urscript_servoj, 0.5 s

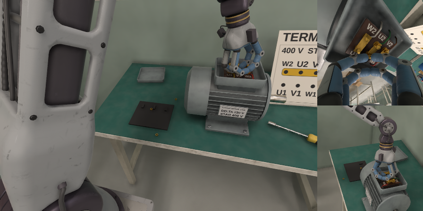R joints 27 25 95 -23 58 36, 792 -339 230, -7 -33 -94, 63 -75 21, 5, tips 18 -11 131, 18 10 131, -18 6 130, -18 -6 130. Torso joints 305. Base. Camera 275 -215 535, 70 23 -68, 25 -96 -7
servoj([0.4762, 0.4281, 1.6509, -0.3952, 1.0097, 0.6267])
rq_move(246)
set_thumb([0.018, -0.011, 0.131])
set_index([0.018, 0.010, 0.131])
set_middle([-0.018, 0.006, 0.130])
set_ring([-0.018, -0.006, 0.130])
set_torso([0.305])
set_base([0.000, 0.000, 0.0000])

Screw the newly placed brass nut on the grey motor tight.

servoj([0.4703, 0.4498, 1.6154, -0.3912, 1.0730, 0.7633])
rq_move(242)
set_thumb([0.018, -0.012, 0.131])
set_index([0.018, 0.011, 0.131])
set_middle([-0.018, 0.008, 0.130])
set_ring([-0.018, -0.008, 0.130])
set_base([0.000, 0.000, -0.0001])
